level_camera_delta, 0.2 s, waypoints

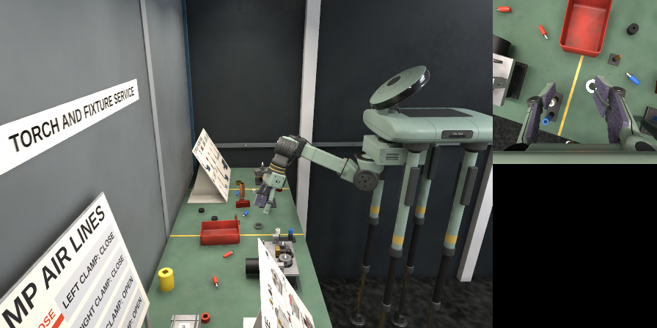R 59 606 1136, -34 93 -15, -28 5 96, 66. Base. Camera 730, 0 35 94, 100 1 0

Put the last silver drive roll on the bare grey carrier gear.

R493529535505523496500 B500500500
